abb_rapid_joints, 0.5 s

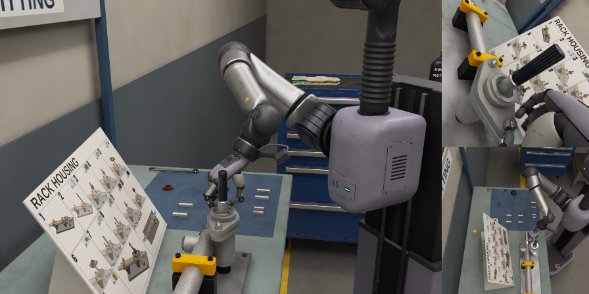R joints 140 44 58 141 -102 -70 99, 386 -58 136, 0 0 -100, 100 -4 0, 12, tips 15 25 90, 14 61 92, 6 37 63, -9 34 56. Torso joints 735. Base. Camera 782 759 572, -41 -86 -31, -90 43 -1
MoveAbsJ [140.1,43.8,57.7,140.8,-102.2,-69.5,98.6], vmax, fine, tool0;
g_MoveTo 11.8;
Set_thumb [14.6,24.6,90.3];
Set_index [13.6,61.2,92.0];
Set_middle [5.5,36.7,62.5];
Set_ring [-8.7,34.1,55.6];
Set_torso [734.5];
Set_base [0.0,0.0,0.0];

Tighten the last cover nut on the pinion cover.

MoveAbsJ [140.1,43.7,57.7,140.7,-102.1,-69.6,98.8], vmax, fine, tool0;
g_MoveTo 3.9;
Set_thumb [14.3,28.3,88.2];
Set_index [14.9,53.0,89.0];
Set_middle [5.5,36.8,57.9];
Set_ring [-8.8,34.2,52.3];
Set_base [-0.1,0.1,0.0];
